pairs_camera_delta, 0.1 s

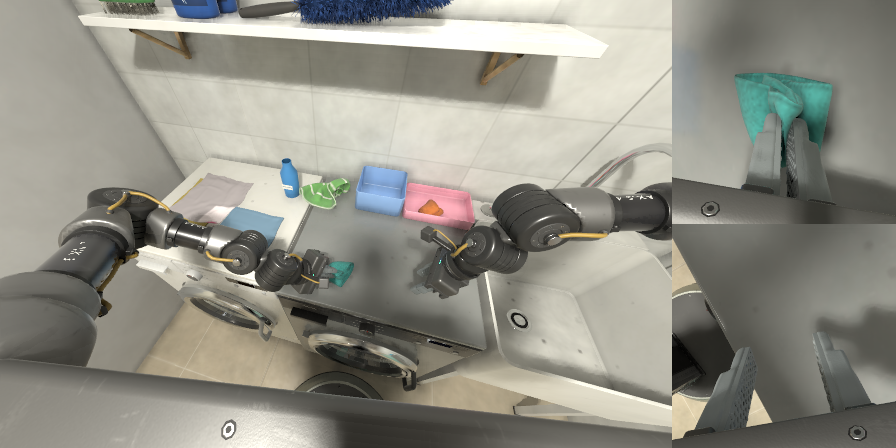R 210 143 562, -29 47 83, 51 -66 55, 44. L -14 146 672, 59 20 78, -44 89 10, 6. Base. Head 5 50. Camera 949, 0 -64 -77

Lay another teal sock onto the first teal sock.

R: position x=+0 y=+0 z=+0 | L: position x=+0 y=+2 z=+0 rotation rx=+0.0 ry=+0.0 rz=+0.1 grip=+7 | base forward=+0 left=+0 turn_left=+0.0
